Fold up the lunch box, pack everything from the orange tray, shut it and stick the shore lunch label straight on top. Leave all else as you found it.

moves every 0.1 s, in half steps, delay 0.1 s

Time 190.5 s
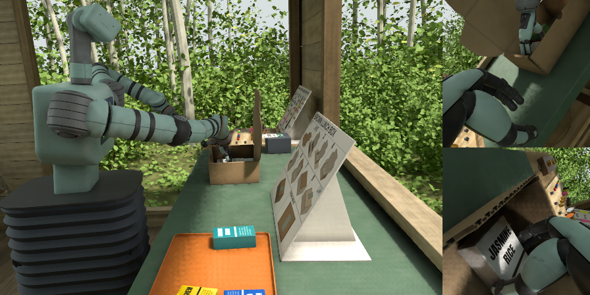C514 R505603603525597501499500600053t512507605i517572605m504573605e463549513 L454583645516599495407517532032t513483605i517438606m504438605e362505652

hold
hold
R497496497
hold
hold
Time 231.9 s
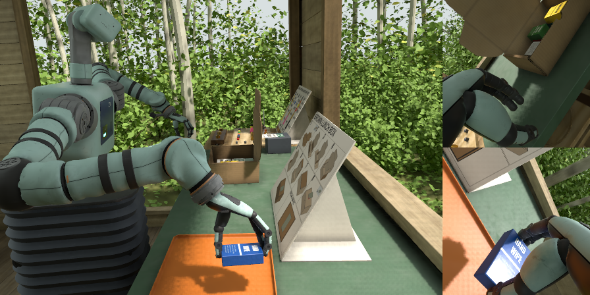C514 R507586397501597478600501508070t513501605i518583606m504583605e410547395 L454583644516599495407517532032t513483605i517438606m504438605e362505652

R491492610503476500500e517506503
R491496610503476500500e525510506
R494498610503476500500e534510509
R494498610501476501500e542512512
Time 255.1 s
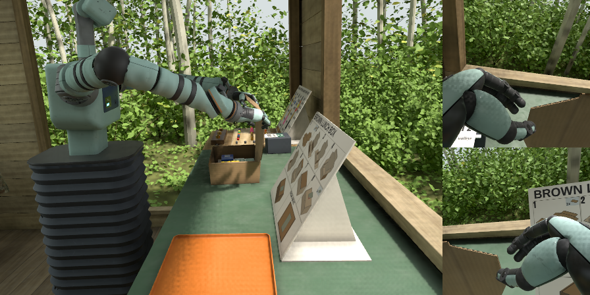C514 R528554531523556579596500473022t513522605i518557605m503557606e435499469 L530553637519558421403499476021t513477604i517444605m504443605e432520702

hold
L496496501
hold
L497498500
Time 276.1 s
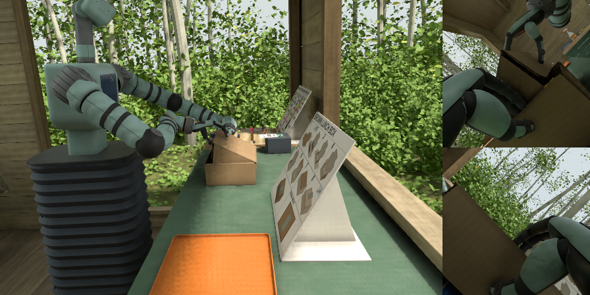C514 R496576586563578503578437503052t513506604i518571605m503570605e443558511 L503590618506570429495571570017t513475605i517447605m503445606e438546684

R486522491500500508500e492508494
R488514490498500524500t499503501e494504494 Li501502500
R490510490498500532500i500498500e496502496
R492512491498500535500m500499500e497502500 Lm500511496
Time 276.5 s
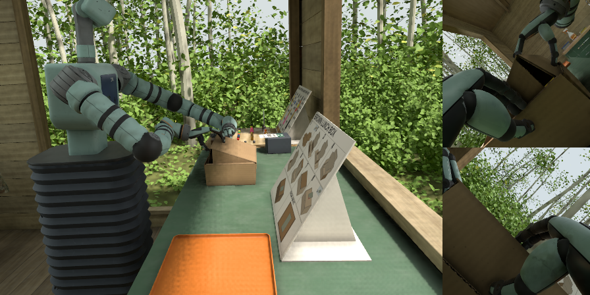C514 R492582585559581503581441503054t513506604i518573605m503572605e441560510 L503590618506570429495571570017t513475605i518447605m504445606e438546684

R493516496499500534500t500507499i500494500m500497499e498502504
R493518498499500531500m500497500e500504506 Li500501499m500511496
R496518498499500523500t501505499m500496500e500504506 L497504503
R497518497500500514500t500495500i499500500m500498500e500502503 L497494508i499501499
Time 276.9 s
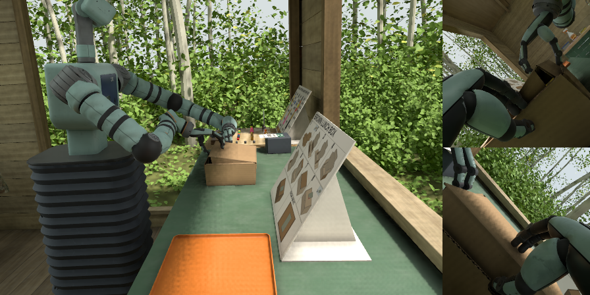C514 R489586584537593502593463504045t513513604i518570605m503572605e440561510 L503590617506570429496571570016t513475605i518447605m503446605e438546684

R499516499500500511500m500499500 L498482516
R499514499i500502500 L499470520i499500500m500505498
R496510498500500503500t500496500 L498464521i500499501m500494502
R497504497500500503500 L495468521504496502500m500492503
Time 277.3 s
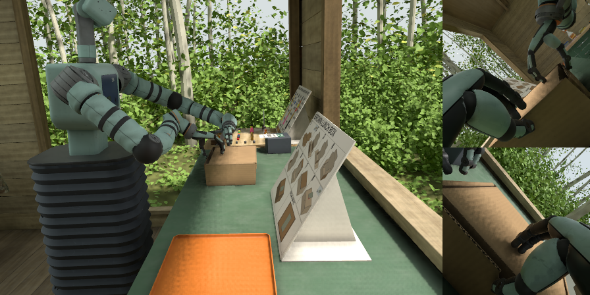C514 R489590584529596502596471504049t512509604i517570605m503571605e440562510 L504587621506571430495570571011t513475605i517448604m504455602e437543687

Rt500499500 L491470522508490503500m500493503
R499502499m500498501 L485472522515484505500
Rm500497501 L480472522521480505500
Rt500501500 L477472522522476506500m500499500
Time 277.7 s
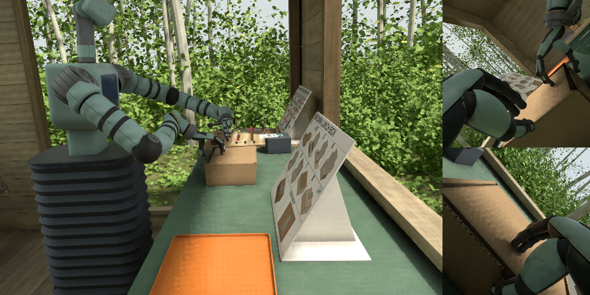C514 R489591584528596502596472504052t512507604i518571605m504572605e440562510 L502581626509576436488565575015t513475605i518447605m504447605e433538696

L477476522522476506500
Rm500496501 L478478521522478506500
L480478519522478506500
L481480515518482505500
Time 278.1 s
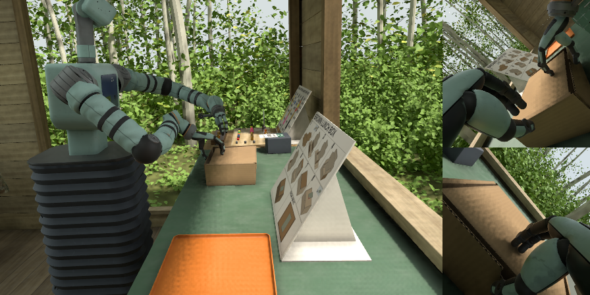C514 R489590584528596502596472504051t512508604i518571605m503572605e440562510 L498577632516587453471550582016t513475605i518447605m504446605e425526706

Rm500496500 L488486508511490503500
Rm500495500 L496494501
L499498499500500500500
hold
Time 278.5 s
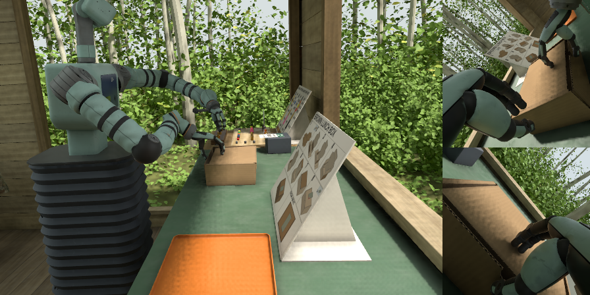C514 R489590584528596502596472504051t512508604i518571605m503572605e440562510 L496575635518591462463542583016t513475605i518447605m504446605e422518709

hold
R496482498m500495500 L514494509500486500500t500502500i500498500m500498500
R492458497 L529494522500472500500t500505500i500495500m500495500
R489436488m500499500e504492499 L535494528500468500500i500495500
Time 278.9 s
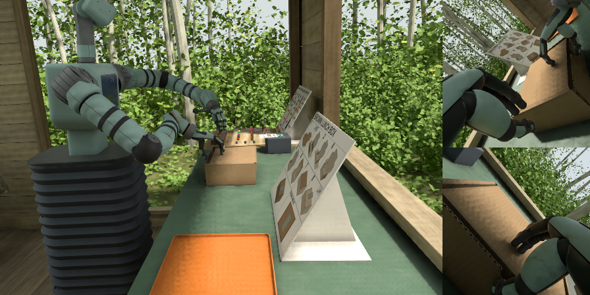C514 R489589584528596502596472504049t512508604i518571605m503569605e440562510 L497575637519591463459542581017t513475605i518447605m504446605e422518709

R486428480m500503500e506492494 L532494528501468499500
R486440477e502496493 L532492528501468499500
R489458477m500503500e500500494 L535492528500466500500
R495476486e500498497 L537494528500466500500
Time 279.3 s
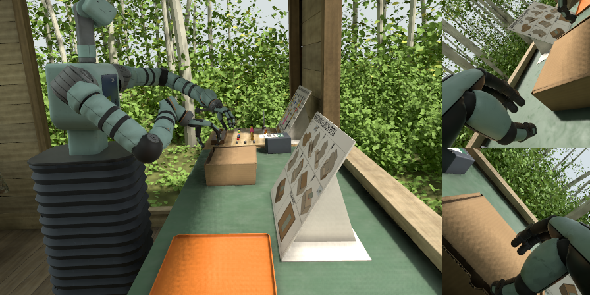C514 R486575580527596502596473504050t512508604i518571605m503570605e440561509 L507574645529591469438542567026t513480605i518442606m504441605e422513709

R497492494e500498500 L536496526501468499500
L536494526501468499500
L535494528500466500500
L535492528500466500500
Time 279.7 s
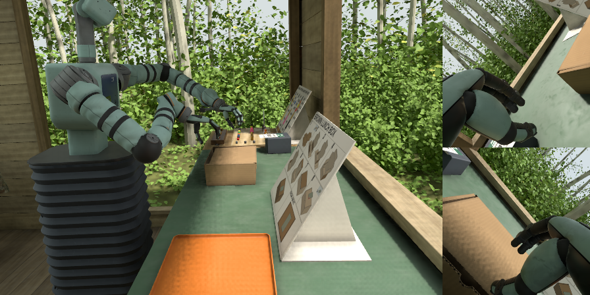C514 R486573579527596502596473504050t512508604i518571605m503571605e440561509 L515574651535591476426542552026t513480605i518442606m504441605e425509707

L536492526501468499500
L536492526503468500500
L537492528501466501500
L537492528500466500500
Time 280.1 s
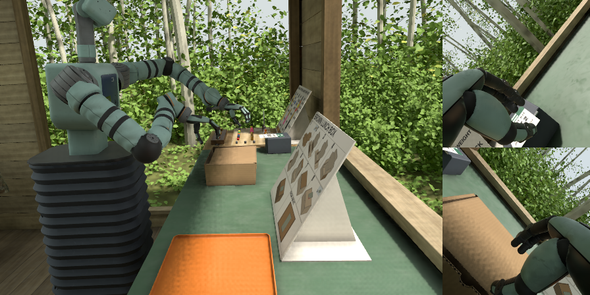C514 R486573579527596502596473504050t512508604i518571605m503571605e440561509 L525573659540591486414542529026t513480605i518442606m504441605e432500701

L535494528501466499500
L530492526503468500500
L526492522503474500500e528484471
L515494510501484499500
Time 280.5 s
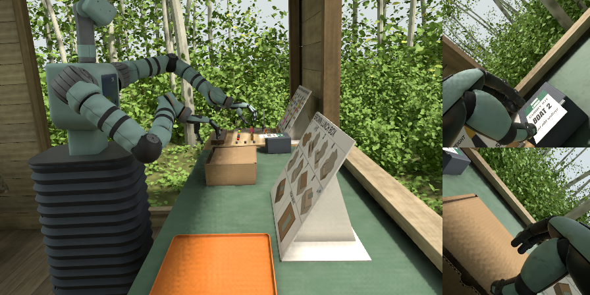C514 R486573579527596502596473504050t512508604i518571605m503571605e440561509 L532572665542591495410542510026t513480605i518442606m504441605e436498697

hold
hold
L497496497
hold
hold
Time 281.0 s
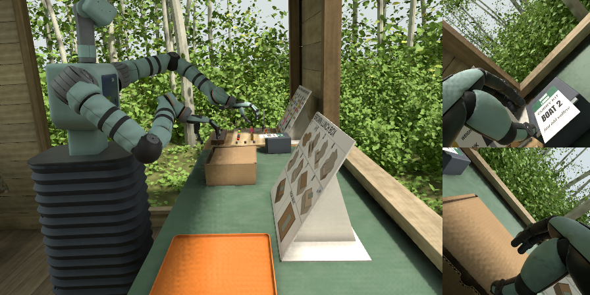C514 R486573579527596502596473504050t512508604i518571605m503571605e440561509 L534572667542591499409542503026t513480605i518442606m504441605e438497695

R499496496
hold
hold
R497498497
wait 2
L494512494500500489500
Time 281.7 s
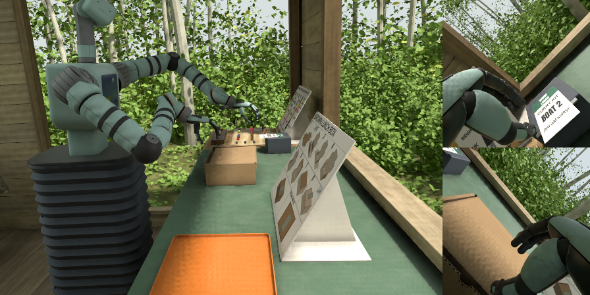C514 R486573579527596502596473504050t512508604i518571605m503571605e440561509 L534572667542591499409542504026t513480605i518442606m504441605e438497695

L492526491501498475500
L489532491498498469500
L489532491498498466500
L489532491498498466500
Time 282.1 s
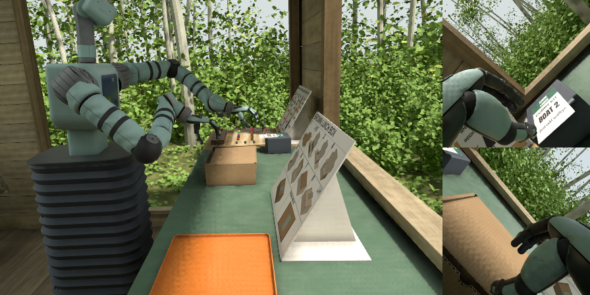C514 R486573578527596502596473504050t512508604i518571605m503571605e440561509 L534576666555584499416555503026t513480605i518442606m504441605e437508698

L490532490498498466500
L492534491499500467500
L495536491501500469500
L502538493499500470500e494586476
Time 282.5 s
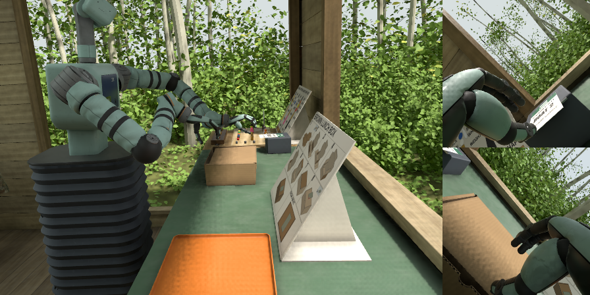C514 R486573579527596502596473504050t512508604i518571605m503571605e440561509 L533583665573568499432573501026t513480605i518442606m504441605e435524699

L511538495499500476500e494586470
L517526498500500483500e499564470
L523510498e504540475
L528500498e506526475
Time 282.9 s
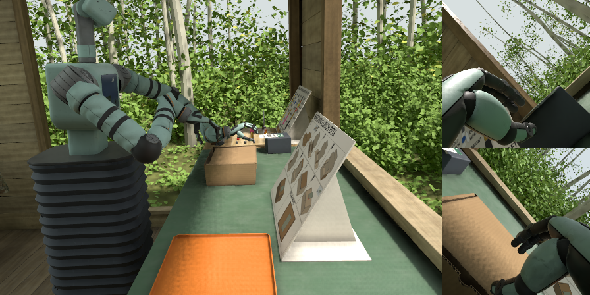C514 R486573579527596502596473504050t512508604i518571605m503571605e440561509 L536590664584554499446584501026t513480605i518442606m504441605e434540693

L528498498e511520473
L524496499e513514476
L521494499e515506481
L513494499
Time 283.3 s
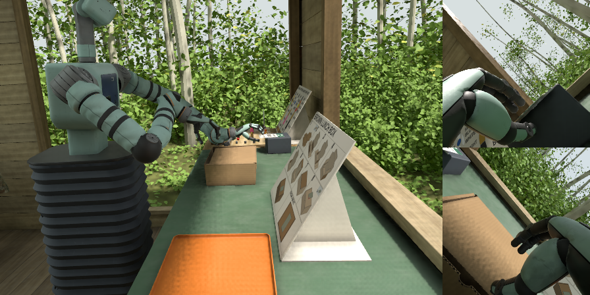C514 R486573578527596502596473504050t512508604i518571605m503571605e440561509 L543590664584553499447585501026t513480605i518442606m504441605e436544688

hold
hold
hold
hold
Lt500495500i500503500m500503500
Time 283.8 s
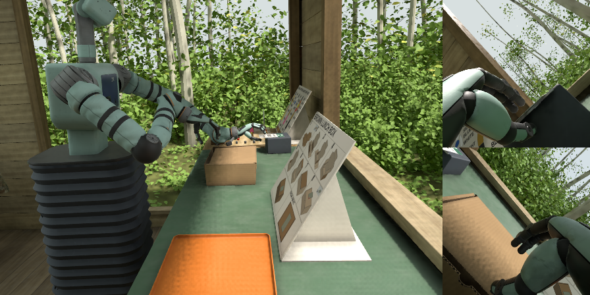C514 R486573579527596502596473504050t512508604i518571605m503571605e440561509 L545590664584554499446584501026t513480605i518442606m504441605e437544687

Lt500493500i500506500m500505500
Lt500493500m500505500
Lt500494500i500506500m500506500
Lt500494500i500506500m500506500
Lt500494500i500506500m500506500
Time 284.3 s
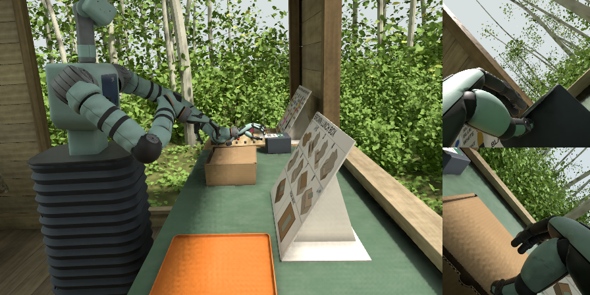C514 R486573578527596502596473504050t512508604i518571605m503571605e440561509 L545590664584554499446584501013t513473605i518448606m504447606e437544687

Lt500494500i500506500m500506500
Lt500494500i500507500m500506500
Lt500496499i500503499m500501499
Lt501492497i499506497m500503498
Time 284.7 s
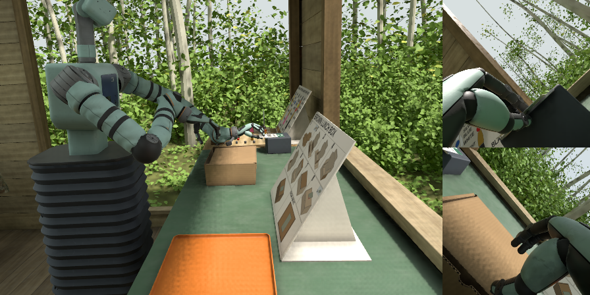C514 R486573578527596502596473504050t512508604i518571605m503571605e440561509 L544590664585553499447585501003t513468606i518453607m504453606e437544687

Lt501486494i499510495m500505496
Lt502484493i499513494m500507496
Lt502487495
L497498497
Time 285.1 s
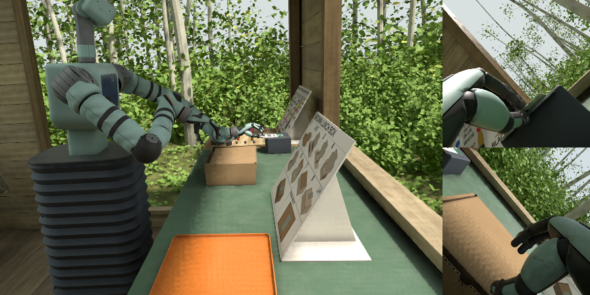C514 R486573578527596502596473504050t512508604i518571605m503571605e440561509 L545590664585553499447585501000t513464604i518454605m503453605e437544687

L496484498
L496468498
L493456498t501488495m501505498
L489448497500500497500
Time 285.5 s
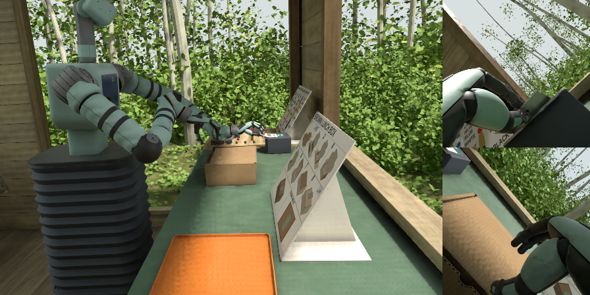C514 R486574579527596502596473504050t512508604i518571605m503571605e440561509 L545587664584554499446584501000t513463604i518455605m503454604e436542689

L483442497499500490500
L479442498499500484500e488484522
L477446499499500482500e488486519
L479456498500500483500
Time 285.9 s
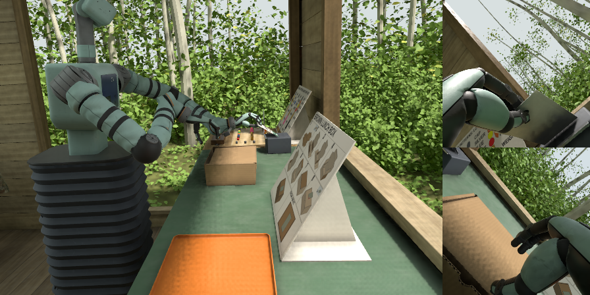C514 R486573578527596502596473504050t512508604i518571605m503571605e440561509 L542575664588548499452588500000t513463604i518456605m504455605e434537695

L487472498
L494488497
L497494497500500497500
hold
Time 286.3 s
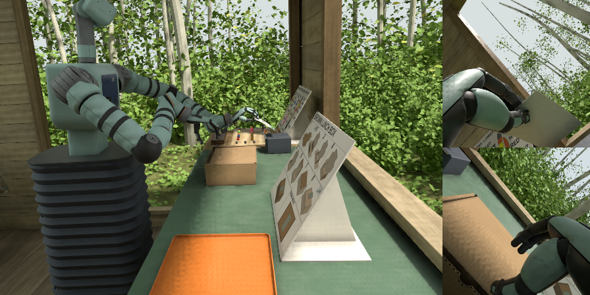C514 R486573579527596502596473504050t512508604i518571605m503571605e440561509 L539569664591542499458591500000t513463604i518456605m504455605e432536697

hold
R506494483499488501500t500503500i500497500m500497500 L481496460500502497500
R512492469498476504500t500505500i500495500m500495500 L465496423
R514492459498472504500t500505500i500495500m500495500 L460496408500502494500e505524482
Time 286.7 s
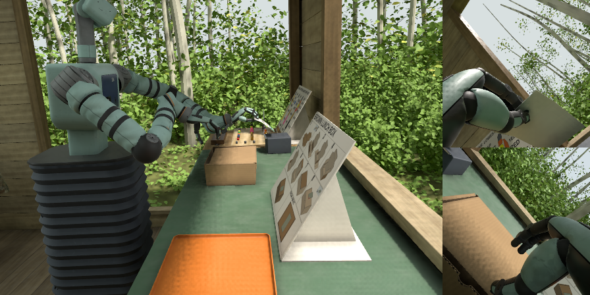C514 R486573578527596502596473508049t512509604i518570605m503570605e441559506 L538569661592540498460592500000t513463604i518456605m504455605e431537697

R515492458498470504500t500505500i500495500m500495500 L459496407e508526476
R518490461498468504500t500504500i500495500m500495500 L457498408500502494500e508532473
R519490462498468504500t500504500i500495500m500495500 L456498410499502493500e509536469
R519490462498468504500t500504500i500495500m500495500 L457496411500502494500e508536465
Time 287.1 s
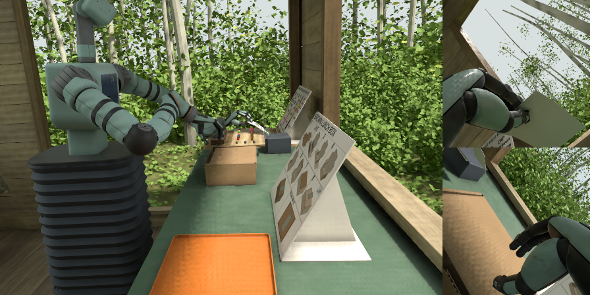C514 R491572569523597506593477530037t513514604i518564605m503564605e441549490 L529569641593537498463593501000t513463604i518456605m504455605e432543693

R518490461498468504500t500504500i500495500m500495500 L459494410500502494500e510534461
R517490459498468504500t500504500i500495500m500495500 L459494410500504494500e511534456
R517490459498468504500t500504500i500495500m500495500 L460496411500504494500e510536452
R518490461498468504500t500504500i500495500m500495500 L459496410499502493500e510536447
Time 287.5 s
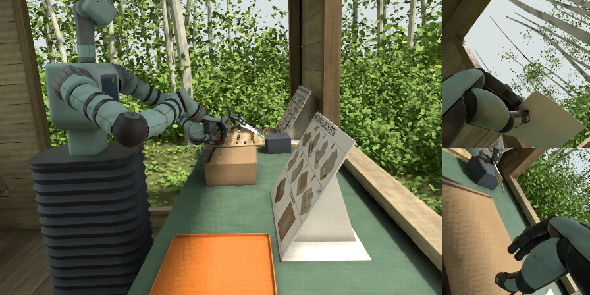C514 R495571562518598509583480552026t513519604i518558605m503558605e437539478 L520568621594533496467594501000t513464604i518456605m504455605e434551684

R519490462498470504500t500504500i500495500m500495500 L457500408500502494500e509536439
R519490465498470504500t500504500i500495500m500495500 L457500411500502494500e506536439
R518490467498468504500t500504500i500495500m500494500 L457496414500502494500i499509496e503532436
R516492465498470504500t500504500i500495500m500494500 L458496415500504494500e503528436
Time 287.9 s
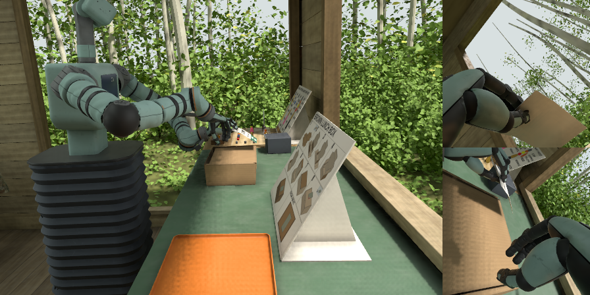C514 R500569554512599512569483570016t513523605i518552605m503551606e435531472 L511568601596529495471596502000t513464604i518456605m504455605e436559672

R515490466499472501500t500505500i500495500m500494500e500478494 L461496421499504496500e502522438
R514490471499476501500t500505500i500495500m500494500 L467496430499502496500e500518442
R511492476497480503500t500505500i500494500 L472496444499502496500e499514449
R505494487499488501500t500505500 L481498468
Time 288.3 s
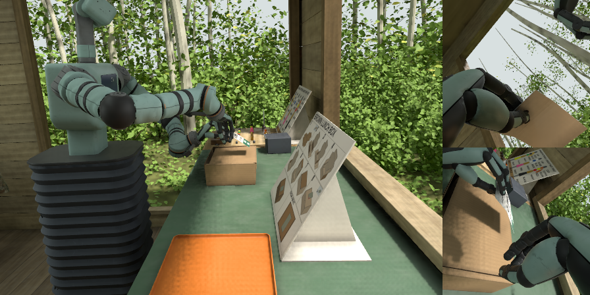C514 R504568546507599513552486584003t513529605i518545606m503543606e435526470 L502567581597525493475597501000t513464604i517456605m504455605e435566655

Rt500505500
Rt500505500
Rt500504499i499497499m500499499
Rt501515494i499489496m500495497 L499496501
